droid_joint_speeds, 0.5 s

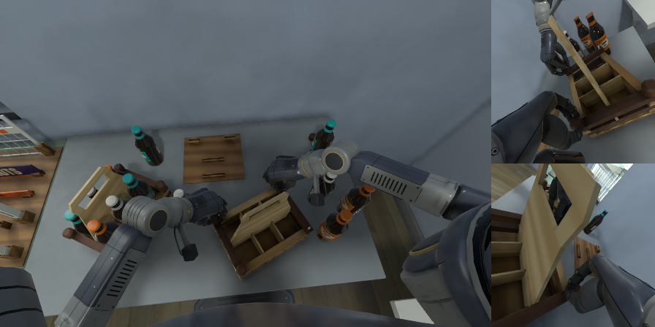R joints 70 57 -117 98 74 -40 -38, 387 -134 110, 1 1 -100, 38 93 1, 1, tips 16 36 123, 21 41 121, 4 64 126, -10 43 56, -22 42 51. L joints -58 -23 32 114 32 -61 -34, 308 63 113, 0 -1 -100, -53 85 -1, 19, tips 15 -30 124, 24 -65 126, 6 -64 126, -10 -43 56, -22 -42 51. Torso joints 749. Base. Head -6 60. Camera 99 -7 773, 49 -5 -87, -10 -99 0

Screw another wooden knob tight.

[0.05, -0.03, -0.03, 0.06, -0.23, 0.04, 0.33, 1.00, -0.002, -0.001, 0.000, 0.000, 0.000, 0.000, 0.000, 0.000, 0.000, 0.000, 0.000, 0.000, 0.000, 0.000, 0.000, 0.00, 0.00, 0.00, 0.00, 0.00, 0.00, 0.00, 0.96, 0.000, 0.000, 0.000, 0.000, 0.000, 0.000, 0.000, 0.000, 0.000, 0.000, 0.000, 0.000, 0.000, 0.000, 0.000, 0.000, 0.000, 0.000, 0.000, 0.00, 0.00]
